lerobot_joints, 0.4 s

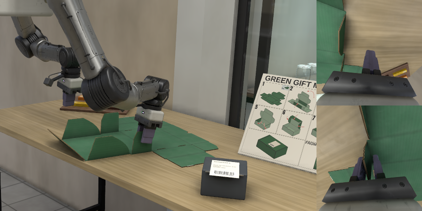R joints 12 27 -39 92 36 -96 36, 374 -213 51, -21 0 -98, 2 100 0, 22. L joints 27 32 -84 121 31 -100 93, 234 104 117, -2 14 -99, -13 98 14, 0. Torso joints 523. Base. Camera -422 -1490 532, 54 81 -24, 84 -54 4
{"right_j1.pos": 12.4, "right_j2.pos": 27.0, "right_j3.pos": -38.7, "right_j4.pos": 92.3, "right_j5.pos": 35.6, "right_j6.pos": -95.5, "right_j7.pos": 36.4, "right_grip.pos": 23, "left_j1.pos": 27.3, "left_j2.pos": 31.7, "left_j3.pos": -84.3, "left_j4.pos": 121.1, "left_j5.pos": 30.7, "left_j6.pos": -99.7, "left_j7.pos": 93.3, "left_grip.pos": 0, "t1.pos": 523.4, "forward.pos": 0.0, "left.pos": 0.0, "turn_left.pos": 0.0}

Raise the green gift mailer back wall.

{"right_j1.pos": 12.4, "right_j2.pos": 26.9, "right_j3.pos": -38.7, "right_j4.pos": 92.3, "right_j5.pos": 35.6, "right_j6.pos": -95.5, "right_j7.pos": 36.4, "right_grip.pos": 0, "left_j1.pos": 27.3, "left_j2.pos": 31.7, "left_j3.pos": -84.3, "left_j4.pos": 121.1, "left_j5.pos": 30.7, "left_j6.pos": -99.7, "left_j7.pos": 93.3, "left_grip.pos": 1, "t1.pos": 523.4, "forward.pos": 0.0, "left.pos": 0.0, "turn_left.pos": 0.0}
